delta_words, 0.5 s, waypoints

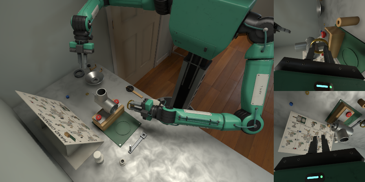R -278 560 627, -8 89 -45, 100 6 -6, 13. L -15 719 485, -87 24 43, 11 94 -32, 27. Base. Camera 864, 1 77 63, 100 -2 0

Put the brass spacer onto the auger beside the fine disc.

R right 0 L left 55 up 12 near 62 tipaway 17 ccw 1 tipleft 6 open 5 B500500500
